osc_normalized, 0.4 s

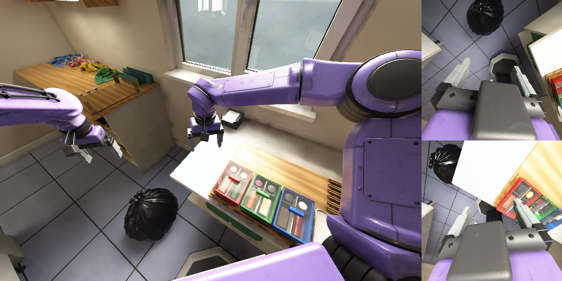R 484 -72 227, 0 0 -100, 0 -100 0, 94. L 508 302 223, 0 0 -100, 0 -100 0, 94. Base. Camera 129 -16 636, 67 -14 -73, -21 -98 0

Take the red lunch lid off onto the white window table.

[0.003, -0.004, -0.002, 0.000, 0.000, 0.000, -1.00, 0.003, -0.003, -0.001, 0.000, 0.000, 0.000, -1.00, 0.128, -0.015, -0.386]
